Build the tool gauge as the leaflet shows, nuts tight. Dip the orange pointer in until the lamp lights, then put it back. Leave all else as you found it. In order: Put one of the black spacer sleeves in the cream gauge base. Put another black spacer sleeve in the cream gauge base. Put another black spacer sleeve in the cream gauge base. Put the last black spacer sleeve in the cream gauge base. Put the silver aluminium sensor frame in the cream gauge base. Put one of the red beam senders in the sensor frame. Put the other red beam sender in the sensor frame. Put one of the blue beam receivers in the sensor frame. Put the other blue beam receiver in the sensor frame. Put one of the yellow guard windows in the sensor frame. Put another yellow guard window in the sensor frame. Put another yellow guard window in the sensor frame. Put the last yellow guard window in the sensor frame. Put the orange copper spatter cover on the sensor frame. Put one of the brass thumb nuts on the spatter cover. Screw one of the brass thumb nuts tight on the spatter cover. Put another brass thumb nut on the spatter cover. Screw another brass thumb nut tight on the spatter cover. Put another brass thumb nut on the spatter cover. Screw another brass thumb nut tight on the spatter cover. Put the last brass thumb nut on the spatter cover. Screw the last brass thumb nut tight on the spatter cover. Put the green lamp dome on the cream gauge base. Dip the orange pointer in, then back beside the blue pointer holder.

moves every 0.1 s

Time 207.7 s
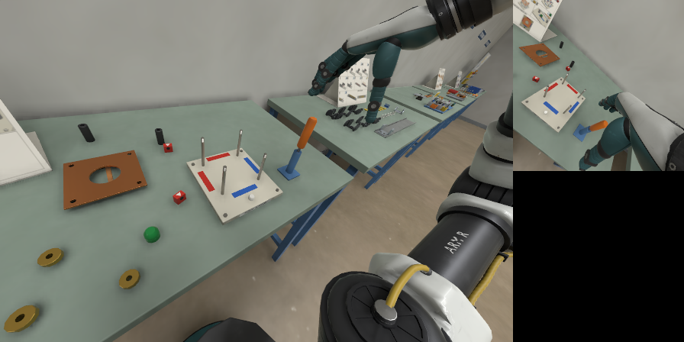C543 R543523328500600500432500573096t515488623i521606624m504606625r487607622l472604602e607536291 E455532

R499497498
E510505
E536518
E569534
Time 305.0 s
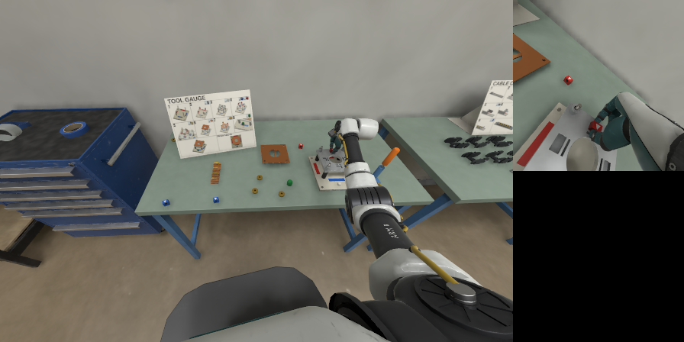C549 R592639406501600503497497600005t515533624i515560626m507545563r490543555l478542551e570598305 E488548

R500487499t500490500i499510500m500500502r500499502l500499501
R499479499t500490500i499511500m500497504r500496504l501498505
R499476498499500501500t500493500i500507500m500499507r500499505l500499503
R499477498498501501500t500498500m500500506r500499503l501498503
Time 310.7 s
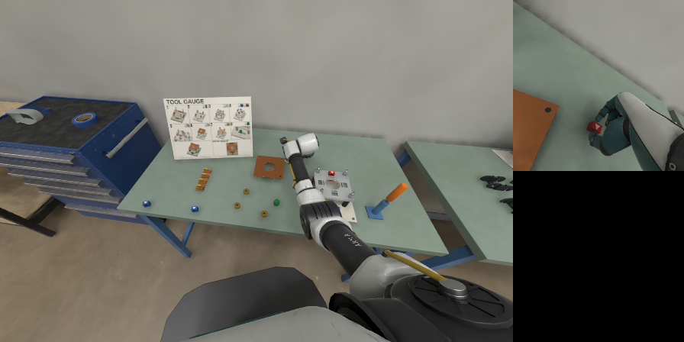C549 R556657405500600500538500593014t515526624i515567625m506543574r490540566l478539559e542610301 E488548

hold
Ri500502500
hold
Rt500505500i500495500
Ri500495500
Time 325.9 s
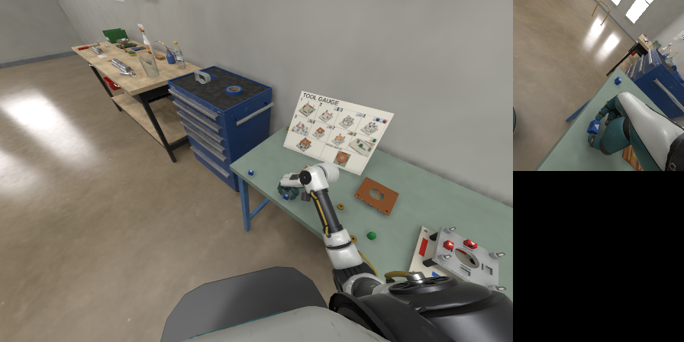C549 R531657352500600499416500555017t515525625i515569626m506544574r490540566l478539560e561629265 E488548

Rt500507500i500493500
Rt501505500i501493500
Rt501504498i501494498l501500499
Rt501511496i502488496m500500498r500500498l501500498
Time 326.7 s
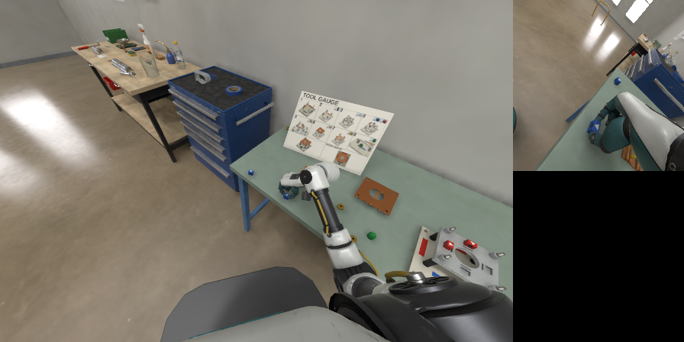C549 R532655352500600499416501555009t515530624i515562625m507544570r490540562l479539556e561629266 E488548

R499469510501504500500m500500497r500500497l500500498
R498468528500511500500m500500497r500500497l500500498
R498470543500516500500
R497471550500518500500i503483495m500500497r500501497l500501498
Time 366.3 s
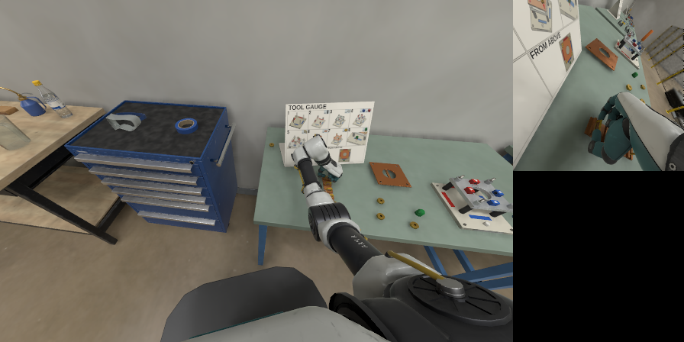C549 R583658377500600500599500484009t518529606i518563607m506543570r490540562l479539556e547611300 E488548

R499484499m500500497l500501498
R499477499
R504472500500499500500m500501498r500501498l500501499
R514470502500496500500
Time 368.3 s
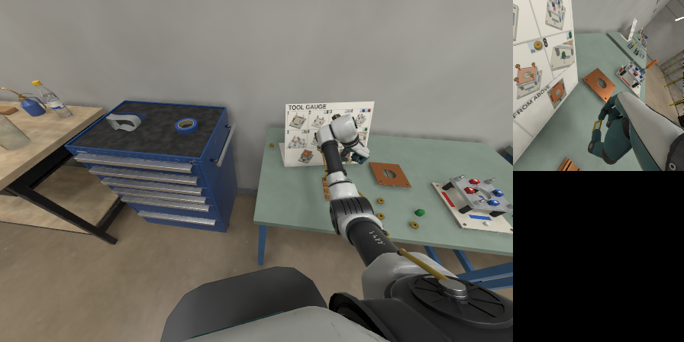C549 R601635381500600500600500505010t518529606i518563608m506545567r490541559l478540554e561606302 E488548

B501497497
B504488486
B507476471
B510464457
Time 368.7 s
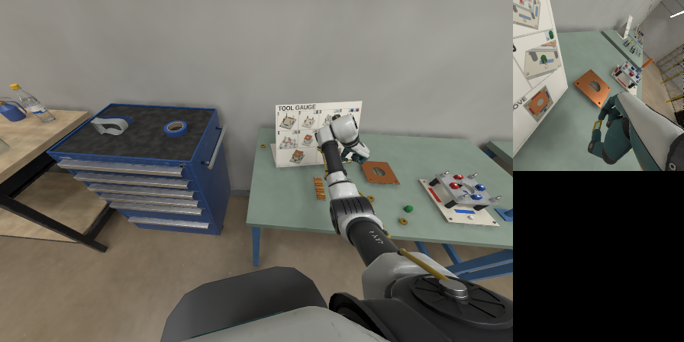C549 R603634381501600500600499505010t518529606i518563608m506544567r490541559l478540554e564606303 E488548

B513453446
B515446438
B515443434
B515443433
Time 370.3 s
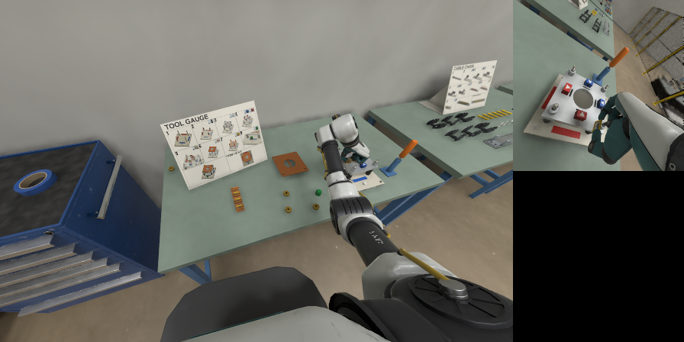C549 R601635381500600500600500505010t518529606i518563608m506544567r490541559l478540554e561606302 E488548

hold
hold
hold
hold
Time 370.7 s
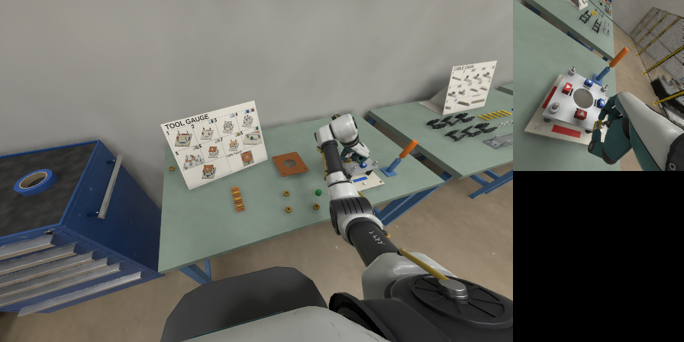C549 R601635381500600500600500505010t518529606i518563608m506544567r490541559l478540554e561606302 E488548

R503498500500499500500
R507498500500497500500
R513498501500495500500
R518498502500493500500
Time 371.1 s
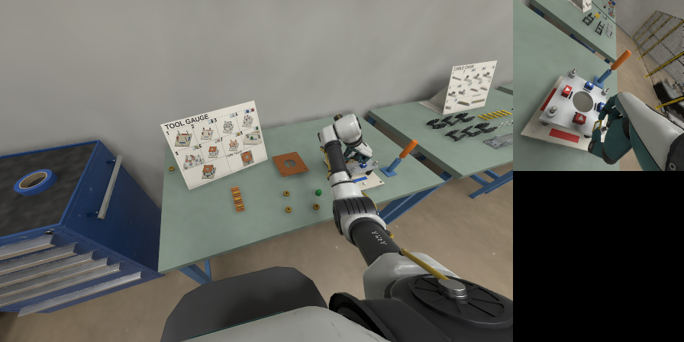C549 R604635381500600500600500508010t518529606i518563608m506544567r490541559l478540554e563605302 E488548

R524498504500492500500
R526498504501491500500
R526497504501491500500
R522499503500492500500
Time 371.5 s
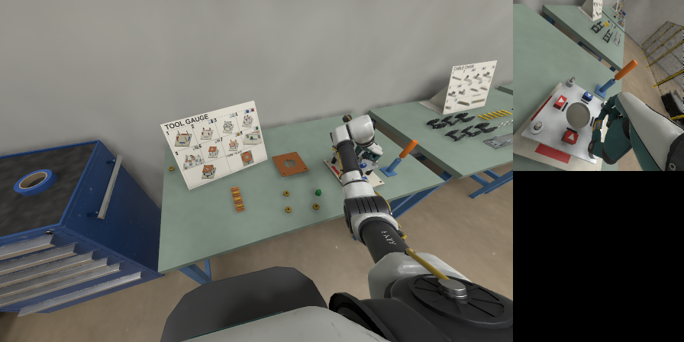C549 R615635383500600500598500522010t518529606i518563608m506544567r490541559l478540554e569603301 E488548

R516501502500494500500
R510505501501496499500
R504506500
R501506499
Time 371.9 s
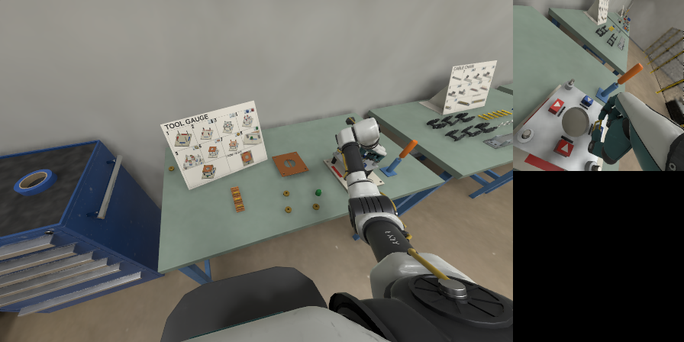C549 R619638384500600500596500527010t518529606i518563608m506544567r490541559l478540554e572602300 E488548

hold
R499500499500500500500
hold
hold
R499498498
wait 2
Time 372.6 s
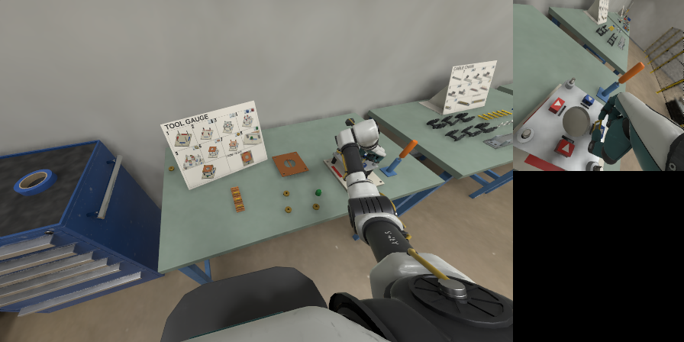C549 R619639384500600500596500526010t518529606i518563608m506544567r490541559l478540554e572602300 E488548

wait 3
R499498499499501501500
R499499499498502502500
R498500499497502502500
R498501499497502502500
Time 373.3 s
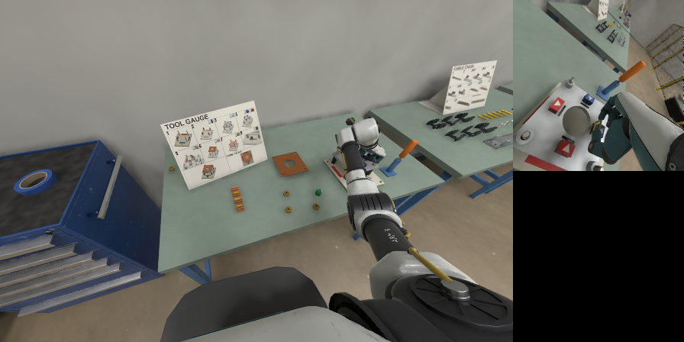C549 R619639384498600498597503525010t518529606i518563608m506544567r490541559l478540554e571600302 E488548

R499500498498502502500
R499499498499502501500
R499500498
R499501499
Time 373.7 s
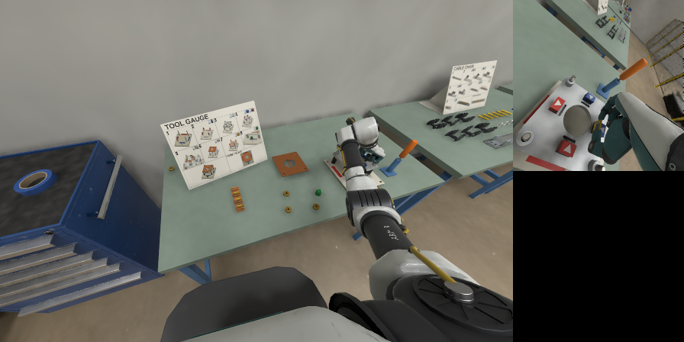C549 R619640384496600496597505522010t518529606i518563608m506544567r490541559l478540554e570599304 E488548

R500501499
R500500499500500500500
R499500498500500499500
R499501498501500498500
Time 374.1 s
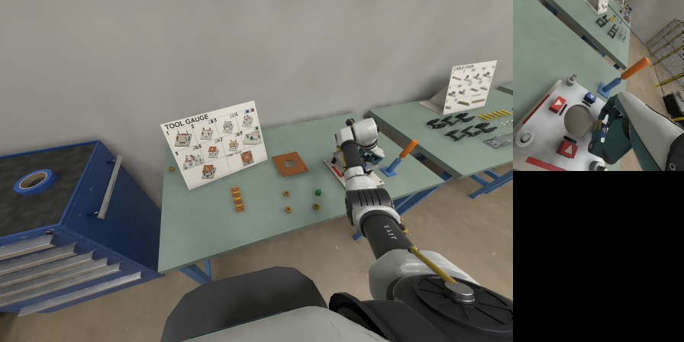C549 R619641384496600495597505522010t518529606i518563608m506544567r490541559l478540554e570599304 E488548

R498502498501500497500t500501500i501496498r500501499l500500499
R498501498501500497500
hold
hold
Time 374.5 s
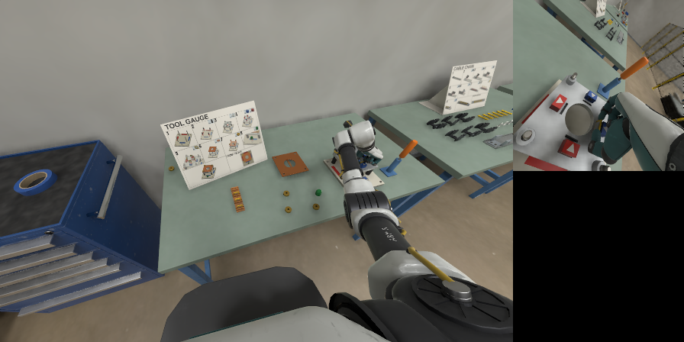C549 R619642384500600496598501522010t518529607i518563607m506544567r490542558l478540553e569600303 E488548

Ri500497499
R499497499t500501500i500499500
R499496499t500499500i500501500
R499495498t500496500i500503500
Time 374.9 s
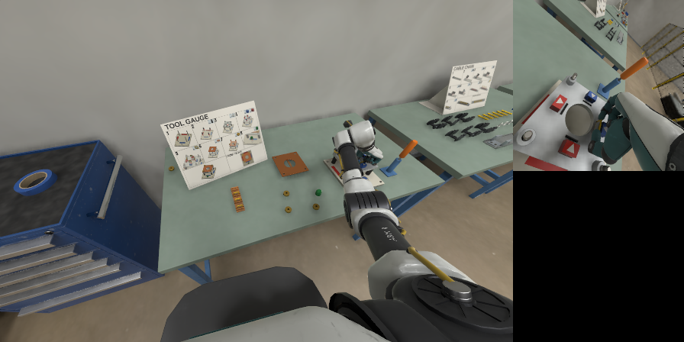C549 R619642384500600496598501522011t518529607i518564608m506544567r490542558l478540553e569600303 E488548

R500492498t500494500i500505500
R500489498t499493501i499507500m500499503r500499503l500499502
R499484499t499497500i499505500m500499505r500499505l500499504
R499480499501500500500m500500505
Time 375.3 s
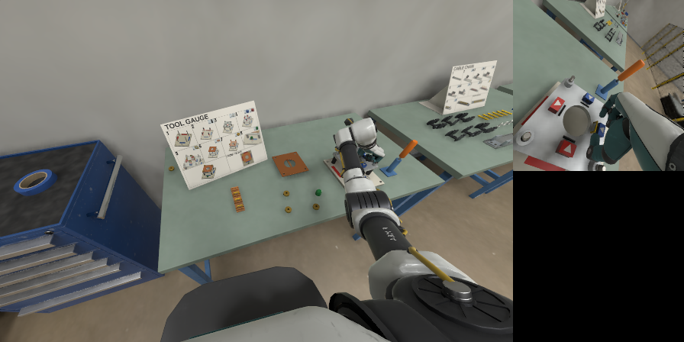C549 R619640384500600496598501522020t517522607i517570608m506544569r490541560l478540554e570600303 E488548

R499480498502500500500m500500504r500500504l501500504
R499482498502500500500l501500502
R499487498502500500500l500500502
R499490498m500500501r500500501l500500501
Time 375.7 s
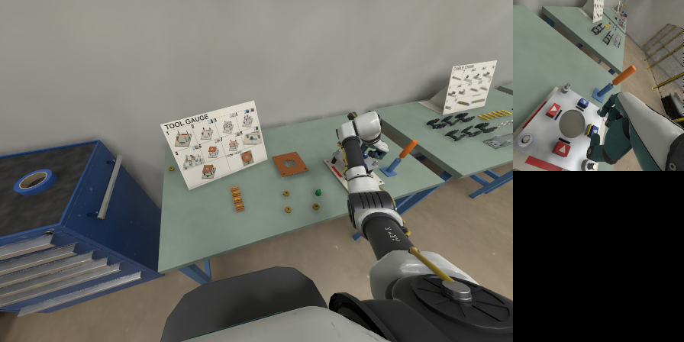C549 R619632384500600499598500522021t517522607i517571608m506543574r490541565l479539559e571600303 E488548

R499494498
hold
hold
hold
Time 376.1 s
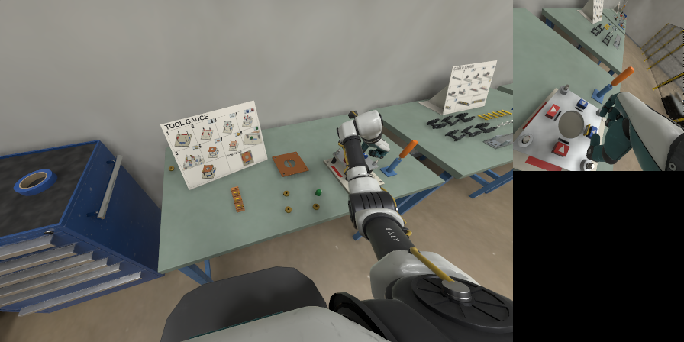C549 R619631384500600500598500522021t517522607i517571608m506544574r490541566l479539560e572600302 E488548

B499502503
B496509510
B491519521
B486529532
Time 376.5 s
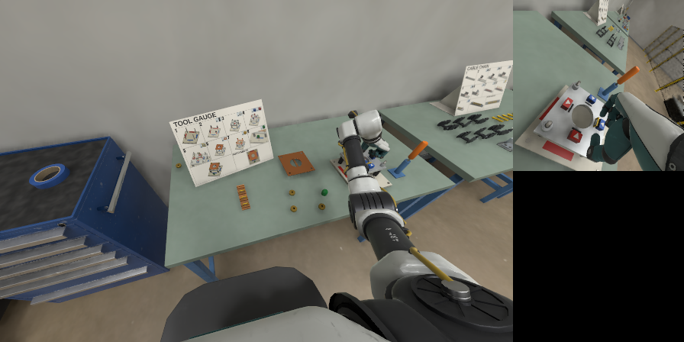C549 R618632383499600499598501522021t517522607i517572608m506544574r490541566l479539560e572600301 E488548

B482537542
B478543549
B476547553
B475550556
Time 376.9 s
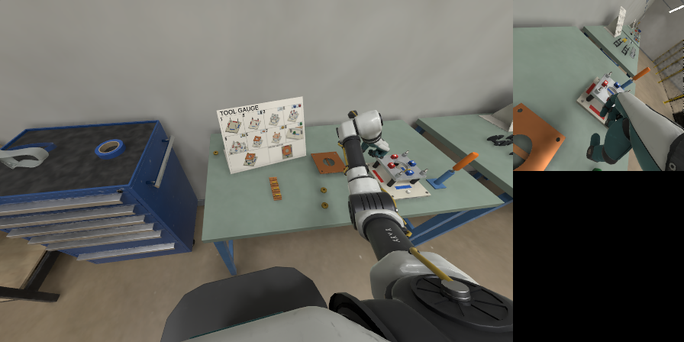C549 R618631384500600500598500522021t517522607i517571608m506544574r490541566l479539560e572600302 E488548

B474550557
B475548556
B476545553
B480539545
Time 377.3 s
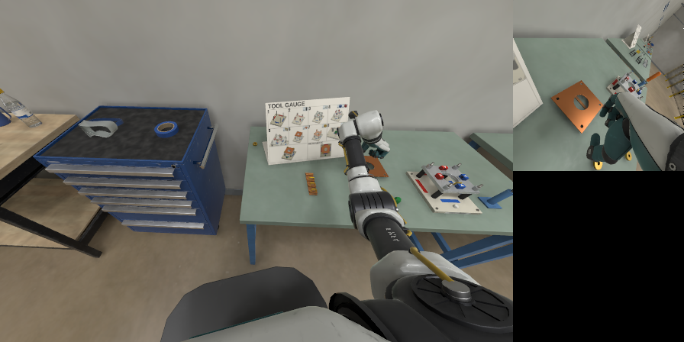C549 R620631384500600500598500522021t517522607i517571608m506544574r490541566l479539560e576600303 E488548

B484533537
B489524527
B493514516
hold
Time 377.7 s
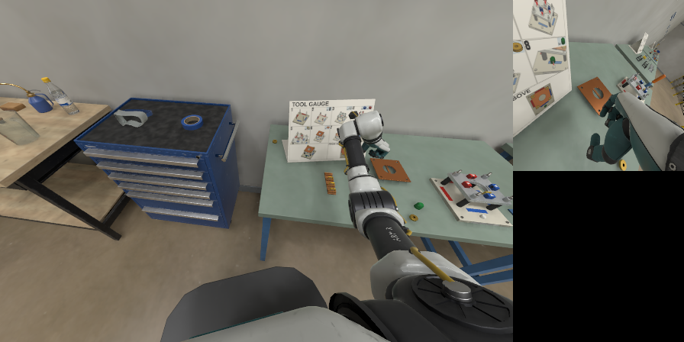C549 R620631385500600500598500522021t517522607i517571608m506544574r490541566l479539560e574599303 E488548

hold
R501499500
hold
hold
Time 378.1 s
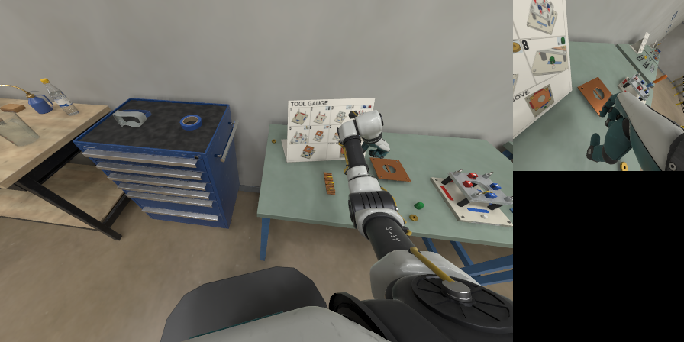C549 R619632384500600499598501522021t517522607i517571608m506544574r490541566l479539560e571599302 E488548

hold
hold
hold
hold
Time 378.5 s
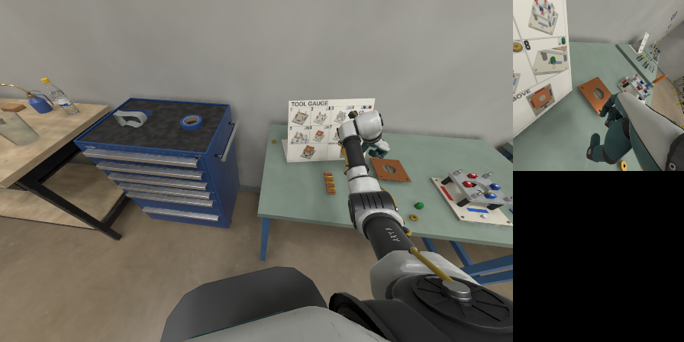C549 R619631384500600500598500522021t517522607i517571608m506544574r490541566l479539560e572600303 E488548

hold
hold
R487502496500504500500t499495500i499505500
R474508492500508500500
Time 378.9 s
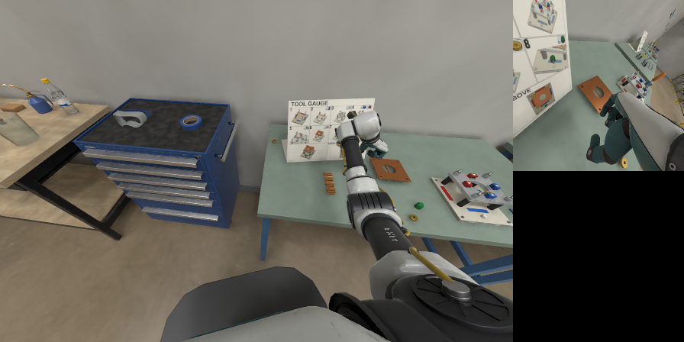C549 R618632384500600499598500520022t517521607i516573608m506544574r490541566l479539560e571600303 E488548

R461514490500513500500
R454516488500516500500
R450517488501517500500
R451518487500516500500
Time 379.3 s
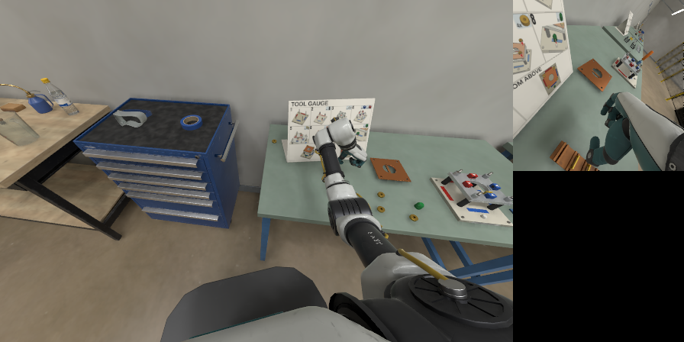C549 R598640379500600501600500497028t516517607i516576608m506544574r490541566l479539560e560606302 E488548

R457517488500514500500
R465515490500512500500
R480514494500507500500
R492512497
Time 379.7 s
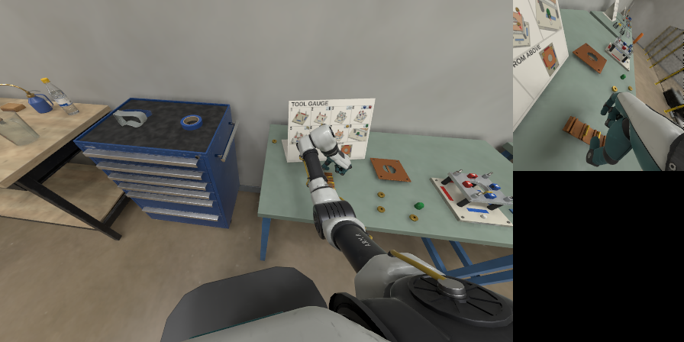C549 R586646377500600501599500483028t516517607i516576608m506544574r490541566l479539560e551610301 E488548

R498507499
hold
R499498499
hold
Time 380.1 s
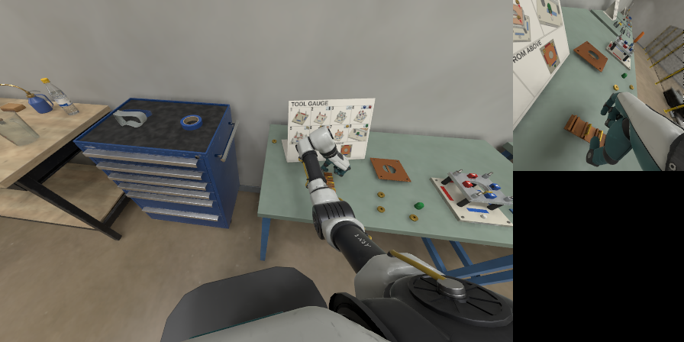C549 R586648377500600500599500483028t516517607i516576608m506544574r490541566l479539560e550610301 E488548

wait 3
R500498499
hold
R500497499
hold
hold
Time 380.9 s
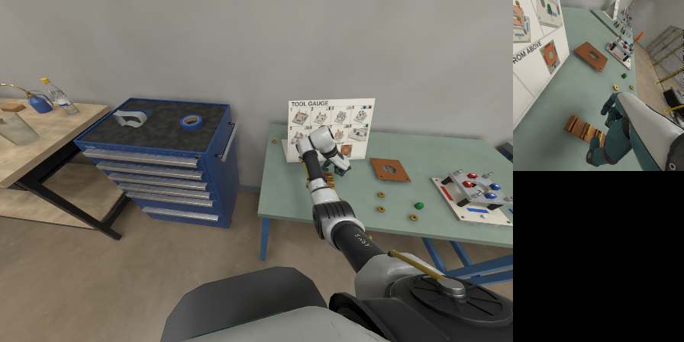C549 R586648377500600500599500483028t516517607i516576608m506544574r490541566l479539560e550610301 E488548

hold
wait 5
R499509498t500502500i500499500
R499519497t500504499i500496499m500500498r500500499l500500499
R499522497499501500500t501505500i501495500m499500500r500499500l501500500
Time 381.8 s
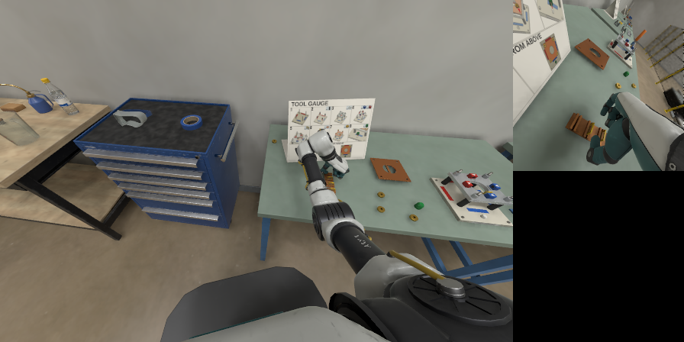C549 R586653376500600500599500483024t516520606i516574607m506544573r490541565l479539559e550610300 E488548

R499518498t500502499i500498499m499500500
R499514499500500500500t500502500i500498500m500500501l500500501
R499510499t500499500m501500500l500500499
R499505498t501501500l499500500
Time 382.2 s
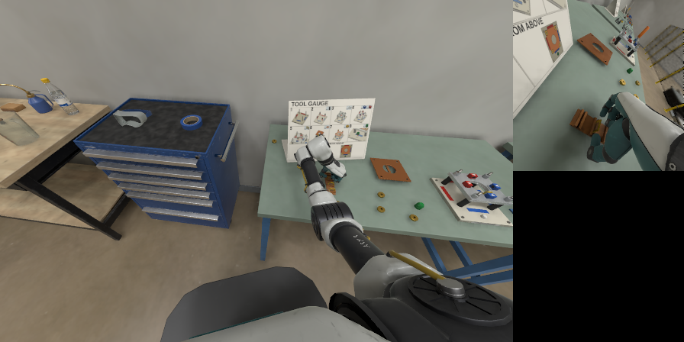C549 R586659376500600499599500483021t516522606i517571607m506544574r491540566l479539559e549610300 E488548

Ri500498500l500500499
Ri500500501l500500501
R500498499i500501500
Ri500501500
Rt500504500i500495500
hold
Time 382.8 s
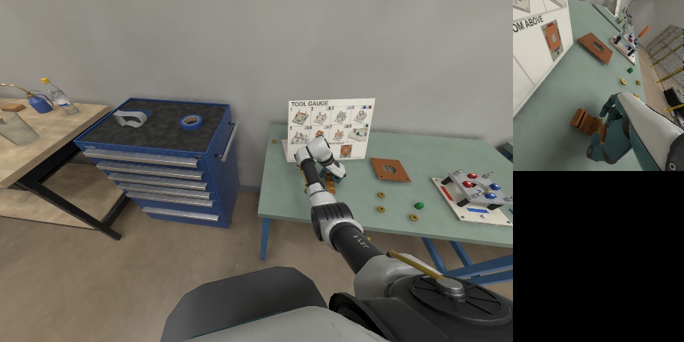C549 R586659376500600500599500483018t517524606i517570608m507543574r490540566l478539560e549611300 E488548

Rt500504500i500495500
Ri500495500
Rt500502500i500495500
R499498499t501502500i501495500m500500501
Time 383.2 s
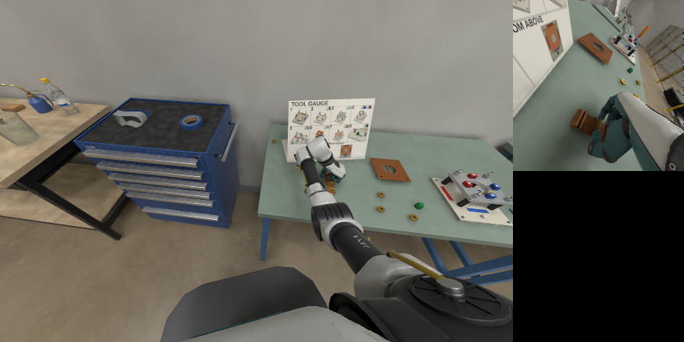C549 R587659376500600500599500483011t517527606i518564608m507543574r490540566l478539560e549611300 E488548

Rt500499500i500499499
Rt500501499i500498498m500500498r500501498l500500498
Rt500502499m500500497r500500497l501500497
Rt500504499i500497499m500500497
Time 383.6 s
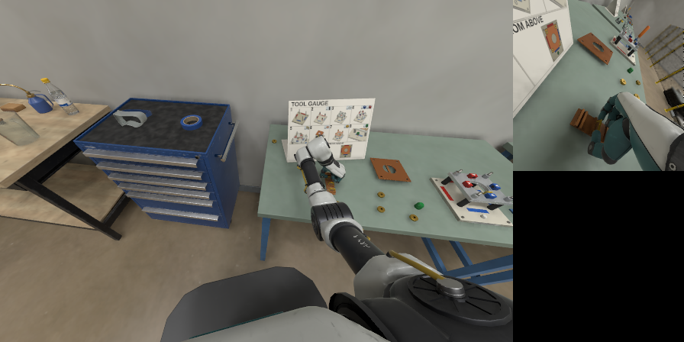C549 R586659376500600500599500483010t517528606i518563607m507543572r491540564l479539558e549610300 E488548

R499496499m500500497r500500497l501500497
R499491499t500502499m500500497
R499485499i501496499m500500497r499501498l500500498
R500480498m500500497r499501498l500501498
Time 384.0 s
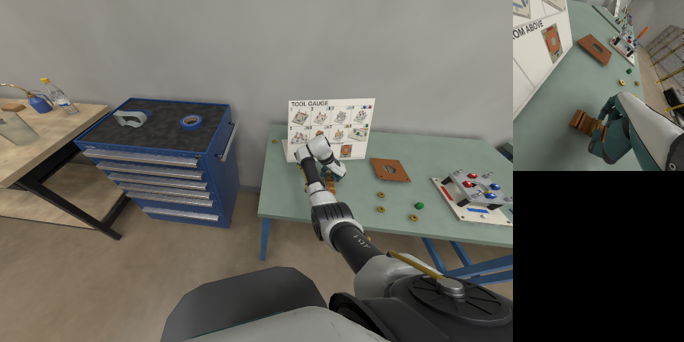C549 R586658376500600500599500483009t518529606i518563608m507543569r491540561l479539555e549610300 E488548

R503475500500499500500
R508471503500496500500
R515468507500493500500
R521467510500490499500
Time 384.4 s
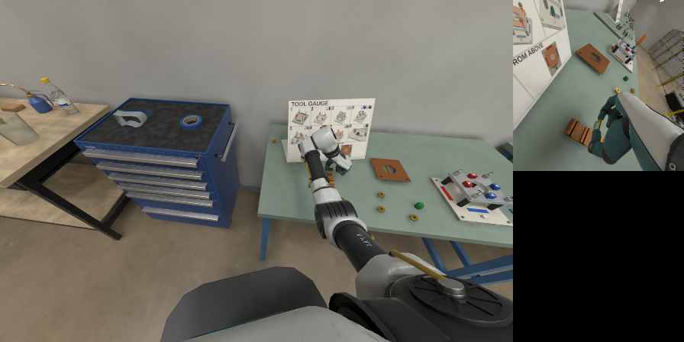C549 R590646378500600500599500488009t518529606i518563608m507543567r490541559l479540554e553609301 E488548

R524468512500489499500
R525470512500489500500
R523473511501490500500
R520475509501490500500
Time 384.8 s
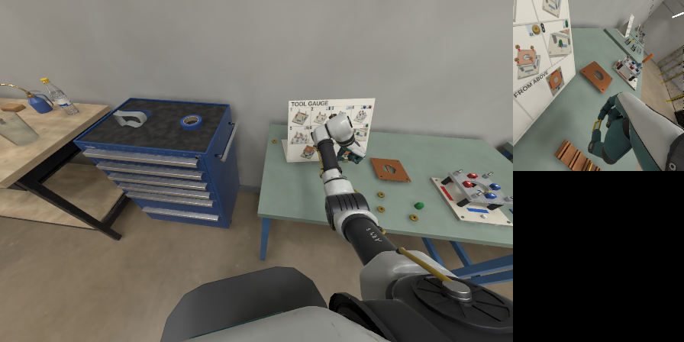C549 R599636382500600499600500501009t518529606i518563608m507543567r490541559l479540554e559604304 E488548

R516478508500492500500
R515480507500493499500
R512484505501494499500
R510486504501495500500
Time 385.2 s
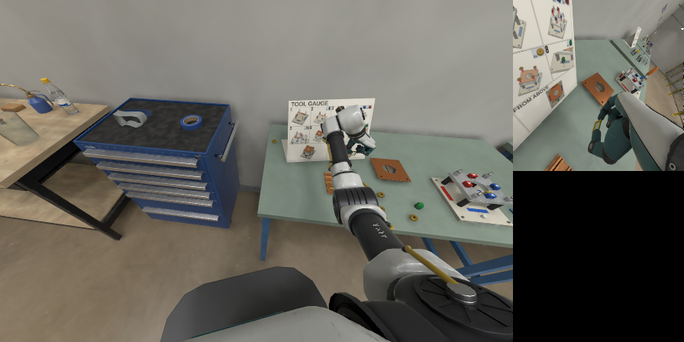C549 R606628386501600500599499514009t518529606i518563608m507543567r490541559l479540554e563600306 E488548

R507488503501496500500
R505492501
R503494500500499500500
hold
